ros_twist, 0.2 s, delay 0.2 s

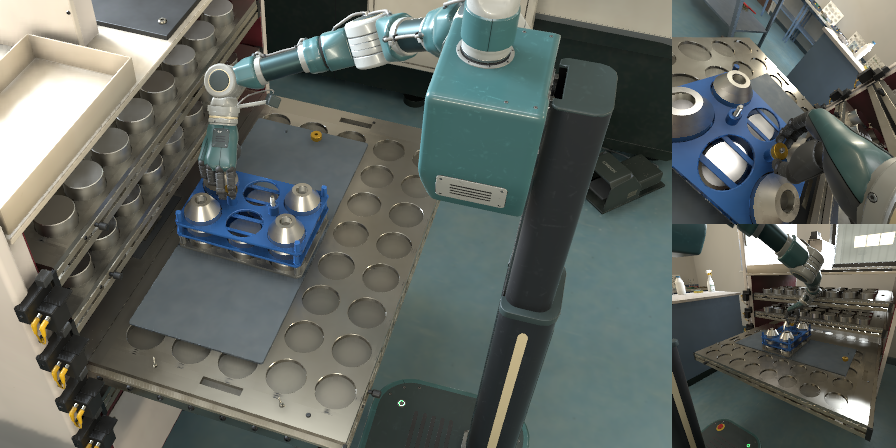R 549 -157 142, -1 6 -100, -20 98 6, 23, tips 14 28 124, 24 65 126, 6 65 125, -10 40 66, -21 39 60. Base. Camera -23 999 1394, 19 -66 -73, -96 -29 1

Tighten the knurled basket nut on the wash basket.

twist: {linear: {x: 0.000, y: 0.000, z: 0.000}, angular: {x: 0.00, y: -0.01, z: -1.29}}
gripper: {position: 0.005}
thumb: {thumb_x: 0.001, thumb_y: 0.005, thumb_z: -0.002}
index: {index_x: 0.000, index_y: -0.008, index_z: -0.004}
middle: {middle_x: 0.000, middle_y: -0.012, middle_z: -0.004}
ring: {ring_x: 0.000, ring_y: 0.000, ring_z: -0.013}
little: {little_x: 0.005, little_y: 0.003, little_z: -0.011}
cmd_vel: {linear: {x: 0.000, y: 0.000}, angular: {z: 0.00}}
